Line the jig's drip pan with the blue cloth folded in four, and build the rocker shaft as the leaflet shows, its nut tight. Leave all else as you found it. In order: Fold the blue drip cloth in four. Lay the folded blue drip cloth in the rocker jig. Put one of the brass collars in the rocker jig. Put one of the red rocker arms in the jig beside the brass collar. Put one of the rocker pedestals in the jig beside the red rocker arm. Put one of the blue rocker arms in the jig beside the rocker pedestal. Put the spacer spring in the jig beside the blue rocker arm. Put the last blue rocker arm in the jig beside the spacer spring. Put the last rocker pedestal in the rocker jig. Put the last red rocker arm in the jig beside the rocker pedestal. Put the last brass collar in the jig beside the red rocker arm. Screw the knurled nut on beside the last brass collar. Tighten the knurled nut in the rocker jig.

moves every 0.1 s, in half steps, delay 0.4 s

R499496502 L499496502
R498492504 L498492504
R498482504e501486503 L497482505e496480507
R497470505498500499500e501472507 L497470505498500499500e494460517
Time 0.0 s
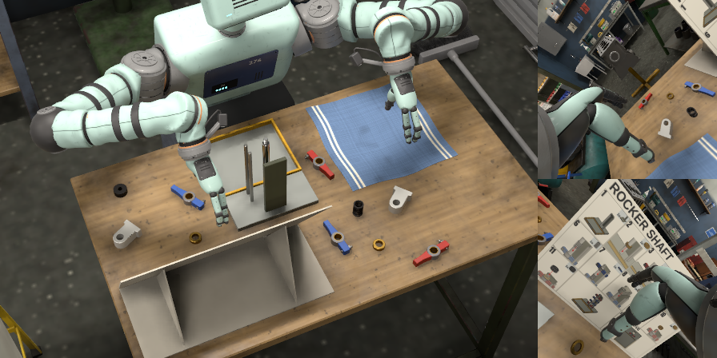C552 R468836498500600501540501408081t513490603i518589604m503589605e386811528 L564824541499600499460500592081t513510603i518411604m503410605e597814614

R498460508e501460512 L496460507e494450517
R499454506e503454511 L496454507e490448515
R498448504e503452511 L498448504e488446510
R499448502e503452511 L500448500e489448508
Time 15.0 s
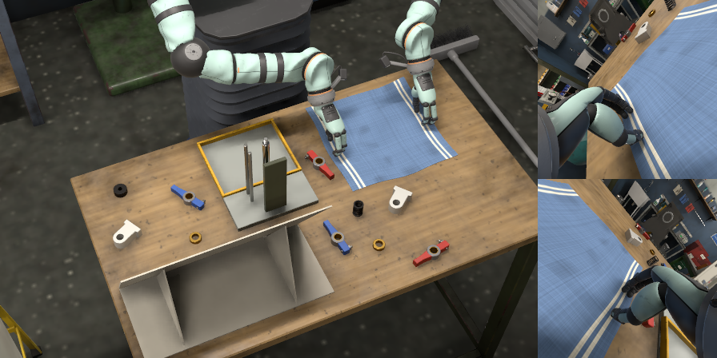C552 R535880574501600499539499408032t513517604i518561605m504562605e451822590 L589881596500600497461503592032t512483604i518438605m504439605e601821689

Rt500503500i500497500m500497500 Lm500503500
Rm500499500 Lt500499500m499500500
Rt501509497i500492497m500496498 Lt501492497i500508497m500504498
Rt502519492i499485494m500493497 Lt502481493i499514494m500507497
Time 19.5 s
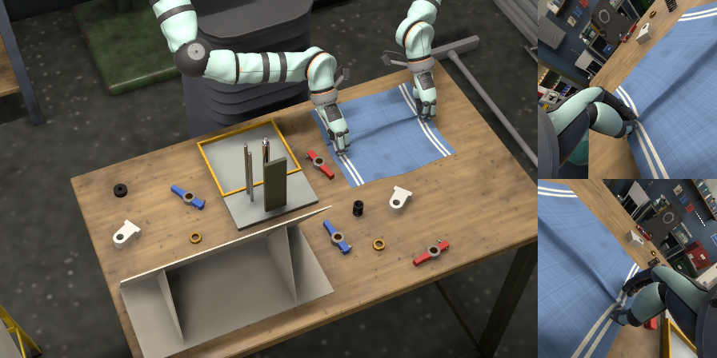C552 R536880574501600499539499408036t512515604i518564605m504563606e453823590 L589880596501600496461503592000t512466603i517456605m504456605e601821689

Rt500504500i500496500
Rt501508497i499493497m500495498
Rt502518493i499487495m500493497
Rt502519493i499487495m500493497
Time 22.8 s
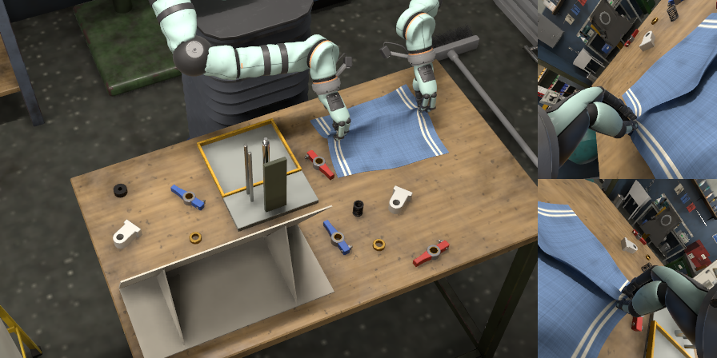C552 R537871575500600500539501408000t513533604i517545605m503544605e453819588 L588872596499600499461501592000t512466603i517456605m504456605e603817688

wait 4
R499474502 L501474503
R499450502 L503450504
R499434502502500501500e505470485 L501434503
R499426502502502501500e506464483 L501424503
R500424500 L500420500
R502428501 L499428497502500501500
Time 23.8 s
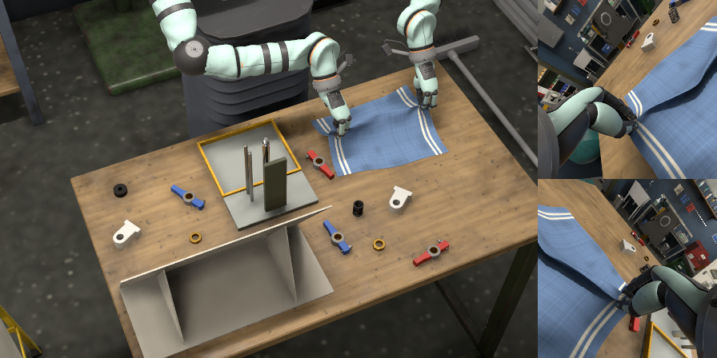C552 R537867574500600500539500408000t513533604i517545605m503544605e453818588 L589869596499600498461501592000t512466603i517456605m504456605e603816688

R500448504 L497446501
R495472511 L494468508
R489504521 L488500523
R483532534 L484528537
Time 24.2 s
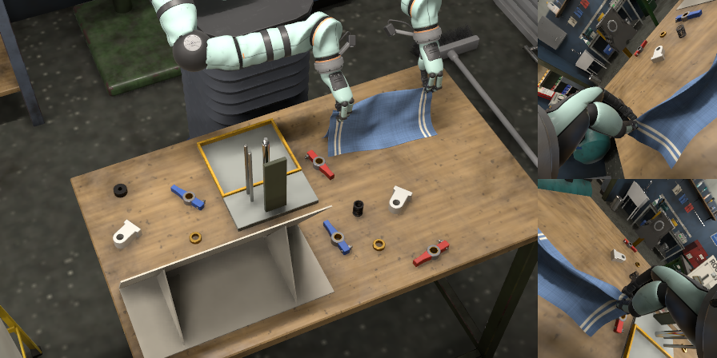C552 R537852574500600501538501408000t513533604i517545605m503544605e454812584 L589853596499600498461501592000t512466603i517456605m504456605e607808688

R476546546 L479546550
R474550556 L475556559
R474554556 L474556561
R476556555 L474552556
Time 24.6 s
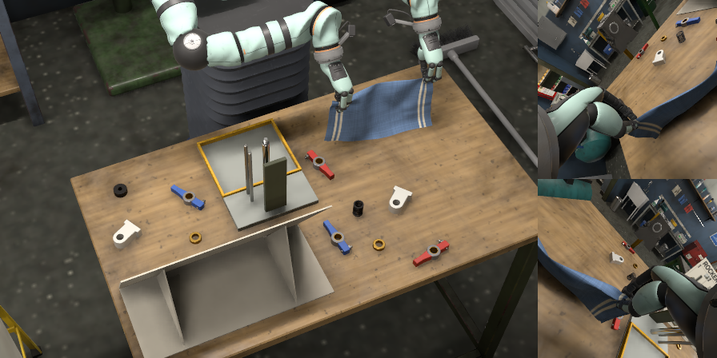C552 R536849578499600501538501408000t513533604i517545605m503544605e454810584 L588850599499600499461501592000t512466603i517456605m504456605e608804689

R478550552 L475548550
R478544547e494526517 L475546545
R478542543e495522515 L480542544
R480538539 L483538538
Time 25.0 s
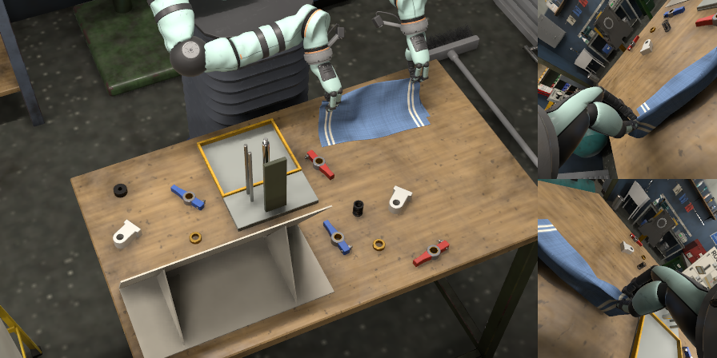C552 R531861589500600501538501408000t513533604i517545605m503544605e451818587 L583863611499600499461501592000t512466603i517456605m504456605e607808699

R484534532 L486534531
R488528523 L491528522
R493520514 L494520512
R496512507 L495510506e500502500
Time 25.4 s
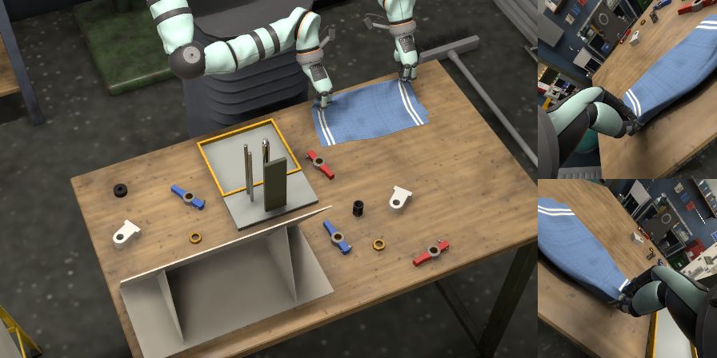C552 R527872599499600501538501408000t513533604i517545605m503544605e450825591 L579873621499600499461501592000t512466603i517456605m504456605e605812707

R496506503 L495502502
hold
hold
hold
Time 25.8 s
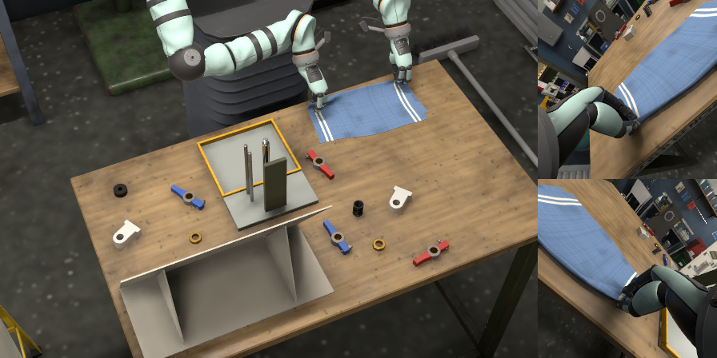C552 R526878604499600501538501408000t513533604i517545605m503544605e449829594 L577879625499600499461500592000t512466603i517456605m504456605e603816711

Rt501508497i500494498m501499499 Lt501493498i500506498m500501499
Rt501497500i500504500m500508500 Lt501504500i501495500m500492501
Rt500485501i500516500m500514500 Lt500516501i501484501m500483501
Rt500480501i500520500m500516500 Lt500520501i500481500m500480501
Rm500515500 Li500483500m500485500
hold
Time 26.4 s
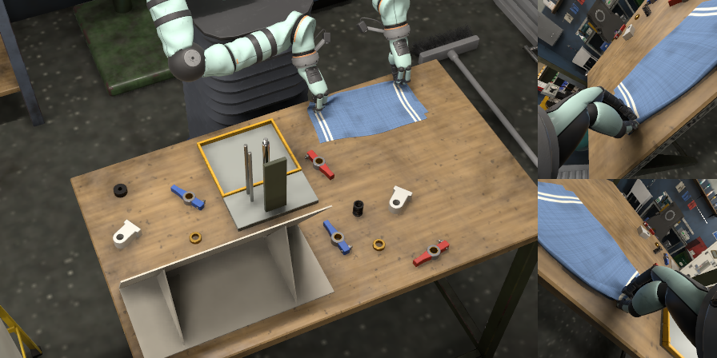C552 R525879604499600501538501408000t513533604i518545605m503545605e449830594 L577879625499600499461500592000t512466604i517455605m503456605e603815711

hold
Rt500499500 Li500499500
hold
hold
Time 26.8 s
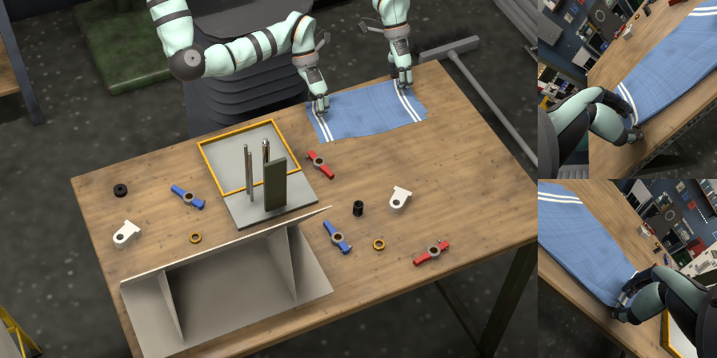C552 R525879604499600501538501408035t513515605i518564605m503562605e449830594 L577879625499600499461500592035t512484605i518437605m503436606e603815710

R496496507 L494496508
R491494518 L488492519
R486490529 L486488529
R483484534e496508507 L484482532499502502500
R487476529501494498500 L483474529499506502500
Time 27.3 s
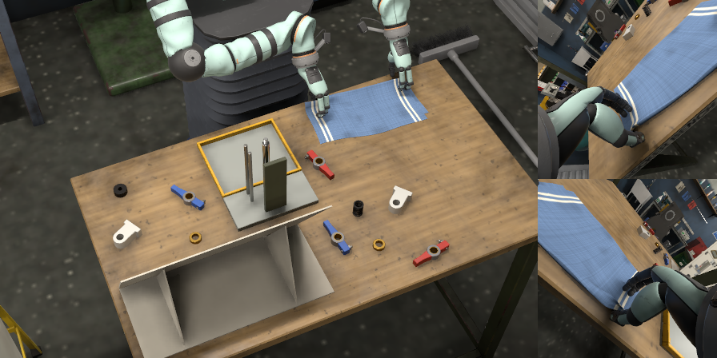C552 R525879604499600501538501408039t513513605i518565605m503565605e449830594 L577879625499600499461500592039t512487604i518435605m503435605e603815710

R498466517501488498500 L484464519500512500500
R513460500500476500500 L482460500501524498500
R530460486500460500500 L478460482500540500500
R541464476500450500500 L475468474500550500500
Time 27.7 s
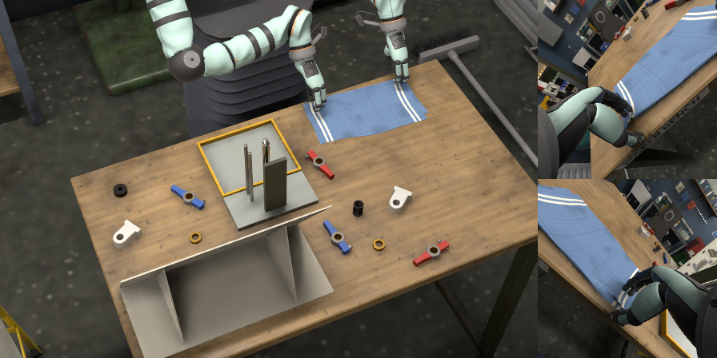C552 R523877609500600501538501408039t513513605i518565605m503565605e448832596 L575877631498600499462501592039t512487605i518435605m503435605e603813715

R548474471500444500500 L473476473500556500500
R552482468500440500500 L471482474500560500500
R553488471501438498500e507446472 L469488473500562500500
R552492473501438498500 L467492472501562503500
